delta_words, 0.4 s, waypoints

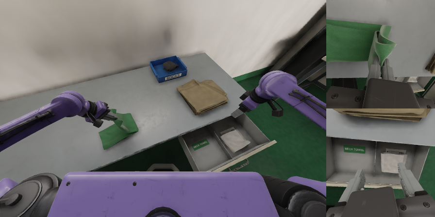R 393 479 295, 0 100 9, 79 -6 61, 70. L -259 504 268, 35 91 23, 76 -41 49, 8. Base. Head 0 57. Camera 1454, 0 84 54, 100 0 0

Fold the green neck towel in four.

R right 0 L left 33 down 23 near 22 tipaway 4 tipright 7 close 3 B500500500
